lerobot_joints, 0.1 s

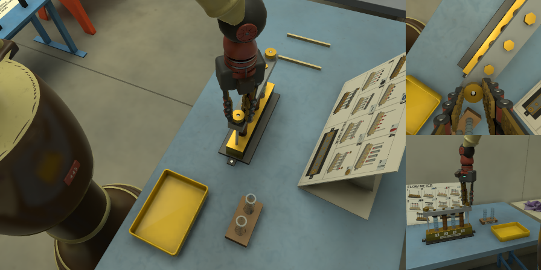R joints -24 24 36 85 0 34 84, 564 236 1034, 1 0 -100, 86 50 0, 29. Torso joints 422. Camera 648 -200 1668, -20 48 -86, 96 28 -7
{"j1.pos": -24.0, "j2.pos": 24.1, "j3.pos": 36.4, "j4.pos": 84.9, "j5.pos": -0.4, "j6.pos": 34.0, "j7.pos": 84.0, "grip.pos": 22, "t1.pos": 421.9}

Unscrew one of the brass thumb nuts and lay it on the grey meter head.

{"j1.pos": -23.9, "j2.pos": 24.0, "j3.pos": 36.4, "j4.pos": 85.0, "j5.pos": -0.2, "j6.pos": 34.0, "j7.pos": 54.6, "grip.pos": 17, "t1.pos": 421.9}
